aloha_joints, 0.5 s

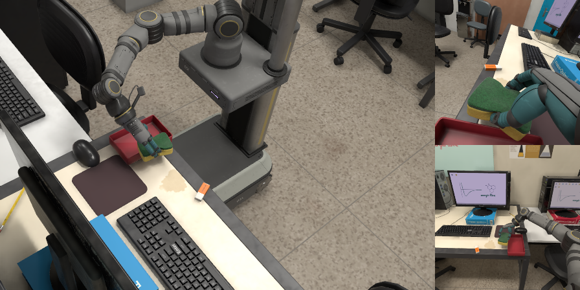R joints 32 93 91 72 -47 73 -33, 490 199 74, -47 18 -87, 26 96 5, 40, tips 12 12 105, 18 64 105, 4 66 106. Torso joints 479. Camera 1035 928 1218, -48 -42 -77, -76 64 12
[0.566, 1.628, 1.589, 1.254, -0.821, 1.272, -0.579, 0.50, 0.012, 0.012, 0.105, 0.018, 0.064, 0.105, 0.004, 0.066, 0.106, 0.479]

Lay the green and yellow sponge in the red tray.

[0.756, 1.636, 1.597, 1.322, -0.810, 1.373, -0.656, 0.34, 0.012, 0.017, 0.104, 0.018, 0.062, 0.105, 0.004, 0.062, 0.105, 0.480]
